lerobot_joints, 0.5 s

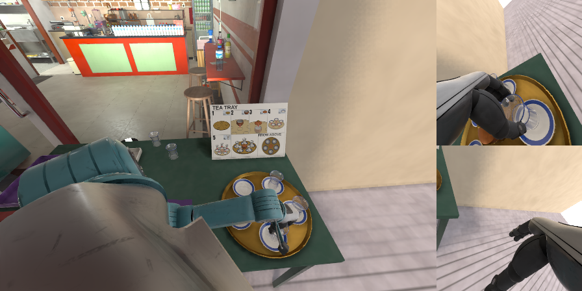R joints 4 31 -3 137 23 -95 24, 383 -277 211, 0 0 -100, 100 0 0, 96, tips 15 -12 123, 21 106 124, 4 106 125. L joints 7 16 -32 119 1 -82 25, 386 111 102, -4 1 -100, -98 21 4, 44, tips 15 -13 124, 21 -73 125, 4 -72 125. Torso joints 429. Base. Head 52 42. Camera 85 66 673, 46 59 -67, 79 -62 0
{"right_j1.pos": 3.5, "right_j2.pos": 31.4, "right_j3.pos": -2.8, "right_j4.pos": 137.0, "right_j5.pos": 23.1, "right_j6.pos": -94.9, "right_j7.pos": 24.3, "right_grip.pos": 100, "right_thumb_x.pos": 15.0, "right_thumb_y.pos": -11.9, "right_thumb_z.pos": 123.1, "right_index_x.pos": 21.2, "right_index_y.pos": 105.6, "right_index_z.pos": 124.3, "right_middle_x.pos": 4.0, "right_middle_y.pos": 106.1, "right_middle_z.pos": 125.3, "left_j1.pos": 6.6, "left_j2.pos": 15.6, "left_j3.pos": -32.0, "left_j4.pos": 119.2, "left_j5.pos": 1.4, "left_j6.pos": -81.6, "left_j7.pos": 24.8, "left_grip.pos": 46, "left_thumb_x.pos": 15.4, "left_thumb_y.pos": -13.3, "left_thumb_z.pos": 124.2, "left_index_x.pos": 20.9, "left_index_y.pos": -72.9, "left_index_z.pos": 125.4, "left_middle_x.pos": 4.0, "left_middle_y.pos": -72.1, "left_middle_z.pos": 125.1, "t1.pos": 429.0, "forward.pos": 0.0, "left.pos": 0.0, "turn_left.pos": 0.0, "pan.pos": 52.0, "tilt.pos": 42.0}

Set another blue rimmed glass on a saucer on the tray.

{"right_j1.pos": 3.5, "right_j2.pos": 31.4, "right_j3.pos": -2.8, "right_j4.pos": 137.0, "right_j5.pos": 23.1, "right_j6.pos": -94.9, "right_j7.pos": 24.3, "right_grip.pos": 100, "right_thumb_x.pos": 15.0, "right_thumb_y.pos": -11.9, "right_thumb_z.pos": 123.1, "right_index_x.pos": 21.2, "right_index_y.pos": 105.6, "right_index_z.pos": 124.3, "right_middle_x.pos": 4.0, "right_middle_y.pos": 106.1, "right_middle_z.pos": 125.3, "left_j1.pos": 5.6, "left_j2.pos": 15.8, "left_j3.pos": -32.2, "left_j4.pos": 117.3, "left_j5.pos": 0.8, "left_j6.pos": -78.8, "left_j7.pos": 25.0, "left_grip.pos": 31, "left_thumb_x.pos": 15.3, "left_thumb_y.pos": -22.5, "left_thumb_z.pos": 123.3, "left_index_x.pos": 21.3, "left_index_y.pos": -66.5, "left_index_z.pos": 124.3, "left_middle_x.pos": 4.2, "left_middle_y.pos": -68.2, "left_middle_z.pos": 124.1, "t1.pos": 429.0, "forward.pos": 0.0, "left.pos": 0.0, "turn_left.pos": 0.0, "pan.pos": 52.0, "tilt.pos": 42.0}
